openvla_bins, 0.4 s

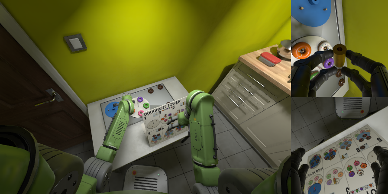R 199 165 624, 0 58 81, -100 -7 5, 126, tips 18 -74 147, 18 74 147, -18 74 147, -18 -74 147. L -132 17 862, -11 -17 98, -14 -97 -18, 20, tips 19 18 147, 18 -18 147, -18 -11 145, -18 11 145. Base. Camera 884, 0 -58 -81

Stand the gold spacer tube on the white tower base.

128 128 128 128 128 128 255 128 128 128 128 128 128 128 128 128 128 128 128 140 129 130 130 127 182 8 128 128 128 128 128 128 128 128 128 128 128 128 128 128 128
